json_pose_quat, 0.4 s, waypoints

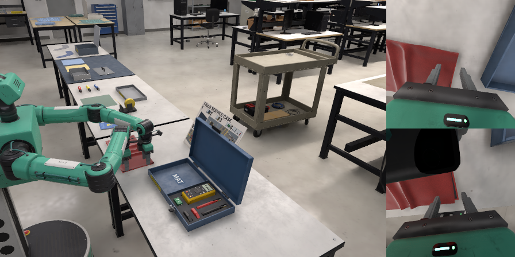R 538 -158 33, 0 6 -100, 8 -99 -6, 54. L 659 -151 34, -1 6 -100, 7 -100 -6, 49. Base. Camera 318 -1487 942, 38 80 -46, 91 -42 2
{"right": {"position": [0.538, -0.158, 0.033], "rotation": [0.032, -0.999, -0.039, -0.001], "gripper": 0.054}, "left": {"position": [0.659, -0.151, 0.034], "rotation": [0.029, -0.999, -0.037, 0.004], "gripper": 0.049}, "base": [0.000, 0.000, 0.000]}

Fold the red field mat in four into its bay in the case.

{"right": {"position": [0.537, -0.150, 0.020], "rotation": [0.031, -0.999, -0.038, -0.002]}, "left": {"position": [0.657, -0.142, 0.021], "rotation": [0.029, -0.999, -0.037, 0.003]}}
